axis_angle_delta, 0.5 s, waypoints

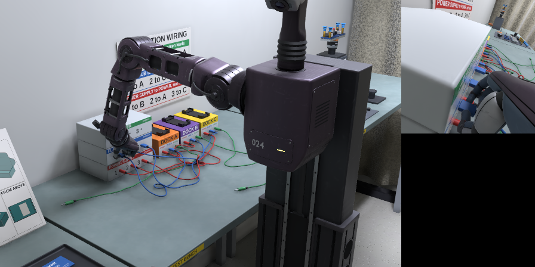R 7 -645 930, -2 -42 -91, -100 2 1, 5, tips 13 27 91, 15 51 92, 6 38 53, -8 36 47, -18 35 43. Base. Camera 1061 562 1642, -72 -59 -37, -63 77 1

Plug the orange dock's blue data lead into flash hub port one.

position: -0.3 0.3 0.0; rotation: -0.74 -0.26 0.61 0.2; gripper: 0.0; thumb: 0.5 1.3 -0.6; index: 0.3 -1.3 -0.8; middle: 0.0 0.0 0.1; ring: 0.0 -0.1 0.1; little: 0.0 0.0 0.1
base: 0.0 0.0 0.0
